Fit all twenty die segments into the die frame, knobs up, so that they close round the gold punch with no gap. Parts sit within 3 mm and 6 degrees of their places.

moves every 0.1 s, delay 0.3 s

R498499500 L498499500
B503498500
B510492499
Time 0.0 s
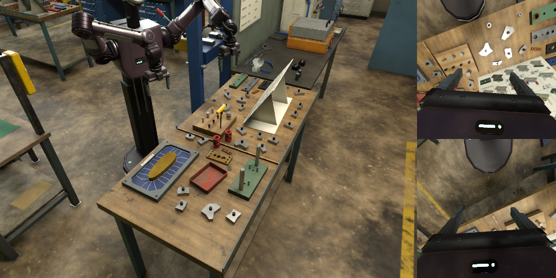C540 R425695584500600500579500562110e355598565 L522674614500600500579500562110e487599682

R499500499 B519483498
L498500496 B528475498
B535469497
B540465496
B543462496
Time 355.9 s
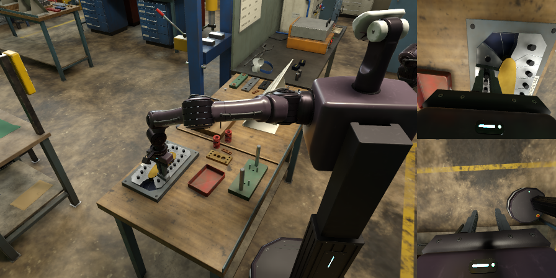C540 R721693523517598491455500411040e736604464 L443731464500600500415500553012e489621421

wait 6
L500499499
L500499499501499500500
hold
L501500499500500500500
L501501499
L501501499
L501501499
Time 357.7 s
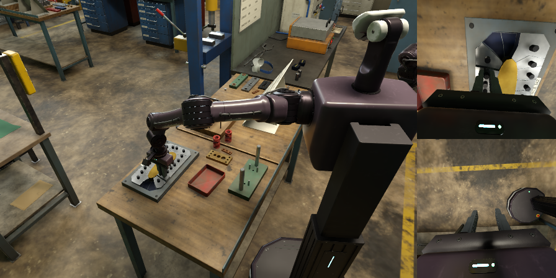C540 R721693523517598491455500411040e736604464 L442734464500600500415500552012e488622422

hold
L501500499
hold
hold
hold
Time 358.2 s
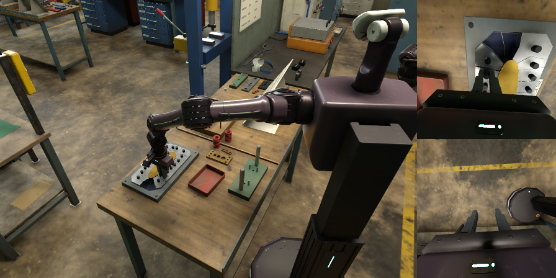C540 R721693523517598491455500411040e736604464 L442735464500600500415500552012e488622422

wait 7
L500499498
hold
hold
hold
hold
L501499499
hold
hold
hold
L501500499500500500515
L501500499500500500507
hold
hold
hold
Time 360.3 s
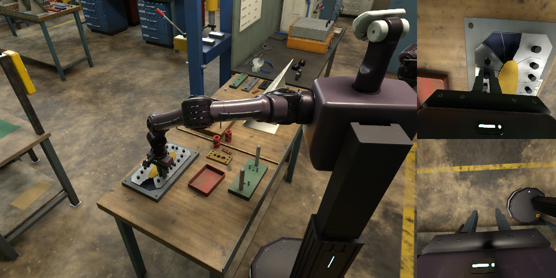C540 R721693523517598491455500411040e736604464 L442735464500600500415500552012e488622422

hold
L501496499
L501487500
L503478501e503496491
L513471504
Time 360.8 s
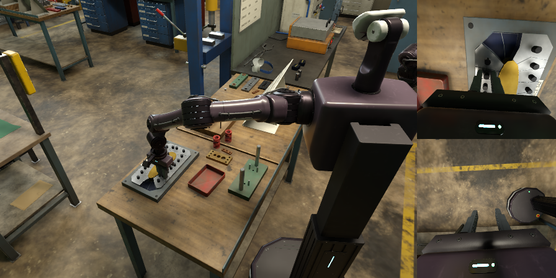C540 R721693523517598491455500411040e736604464 L442735464500600500415500552019e488622422

L525470508
L536479513
L544489518
L546494522
L547495522e500504499
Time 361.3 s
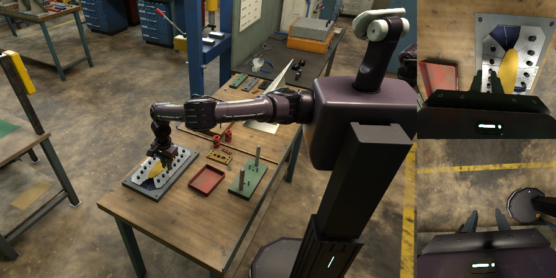C540 R721693523517598491455500411040e736604464 L452722468500600500415500552019e491618415

L548496522
L548496522500500499505
L546495520
L544495520501501500504e494508512
L545496520
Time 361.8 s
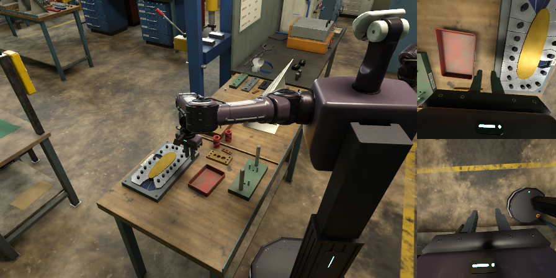C540 R721693523517598491455500411040e736604464 L478719481500600500415500552019e491619415

L546497520
L545498519e492503530
L545499518500500499503
L546499517
L546497517500500500505
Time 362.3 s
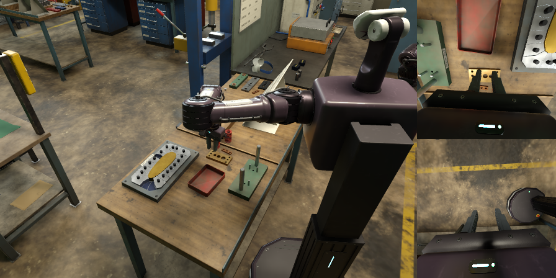C540 R721693523517598491455500411040e736604464 L503717493500600501415499553023e487622425

L546499517
L546501517500501500507
L547502516
L548502514
L548501513e512516553
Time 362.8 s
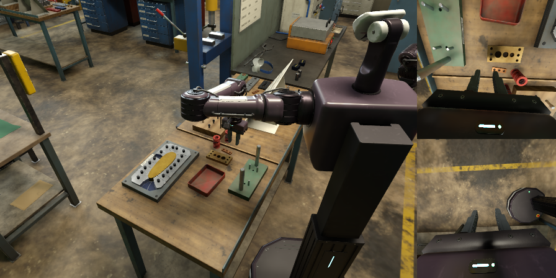C540 R721693523517598491455500411040e736605464 L528717503500600500415500553030e485629447

L547499513e517509554
L547499515e523503555
Re498500502 L548501517500500500505e529498556
L549502517e534491554
Re499502502 L547500517e538485549
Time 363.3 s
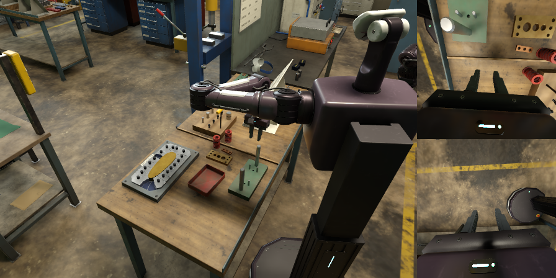C540 R721693523517598491455500411040e736604464 L555718512500600500415500553030e492636477

L549501516e542480545
Re498503501 L546502514e544480538
L539501511501500499497e541478529
L529502507e533483519
L520499505
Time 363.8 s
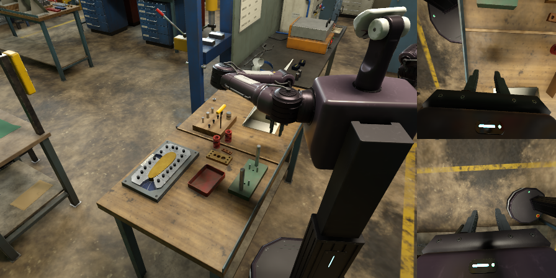C540 R721693524517598492455500411040e736603464 L582719522500600500415500553035e515627504

L511500502
hold
L500500499
hold
hold
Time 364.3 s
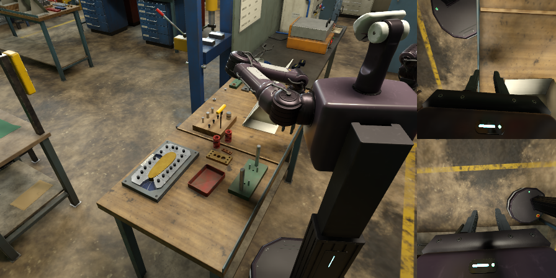C540 R721693523517598491455500411040e736605464 L592720525500600500415500553032e525623510

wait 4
L498500499
L497500499
L497500499
hold
hold
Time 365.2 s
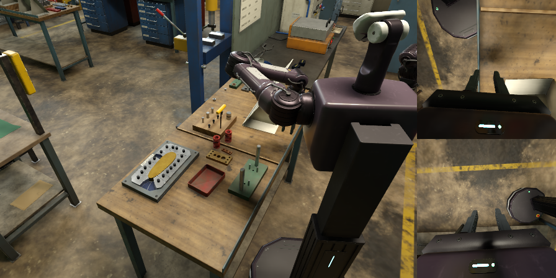C540 R721693523517598491455500411040e736605464 L592720525500600500415500553032e524623510

hold
B506498501
B516494502
B526489503
B534486504
L502501502 B537485504
